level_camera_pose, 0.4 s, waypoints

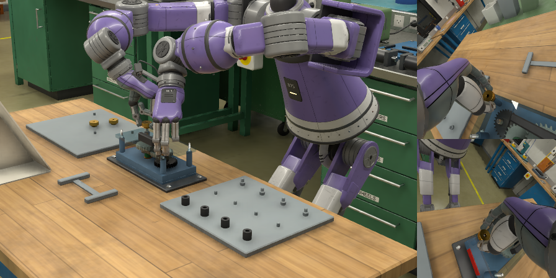R -150 568 1672, 0 100 0, 98 0 -19, 20, tips 15 28 124, 24 63 125, 6 62 125, -10 40 66. L -98 568 1489, 0 100 0, 3 0 100, 21, tips 15 -27 125, 24 -63 126, 6 -64 125, -10 -40 66. Base. Camera 662, 0 34 94, 100 -1 0
R462642668500600500598500481020t500500500i500500500m500500500r500500500 L476642622500600500503500600021t500500500i500500500m500500500r500500500 B500500500

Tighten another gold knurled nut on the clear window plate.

R462642668499600500569500427003t502521494i498490497m500491497r500500495 L475642622501600500560500580004t501485496i499506498m500508498r500500496
